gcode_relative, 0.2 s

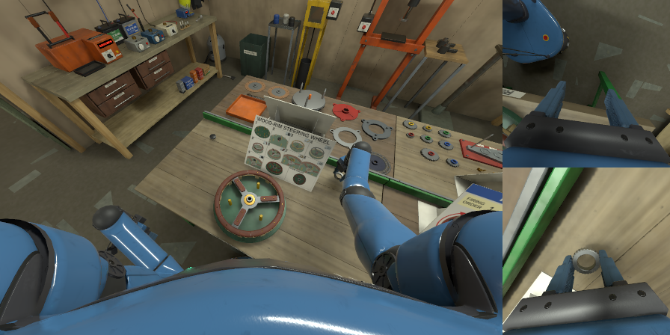R 573 -501 43, 0 0 -100, -93 -38 0, 45. L 269 439 104, 0 0 -100, 39 92 0, 71. Base. Camera 101 -2 847, 55 -1 -83, -2 -100 0

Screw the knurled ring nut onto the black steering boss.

T1 G91 G1 X0.2 Y-0.4 Z9.9 A0.0 B0.0 C0.0 S35.7
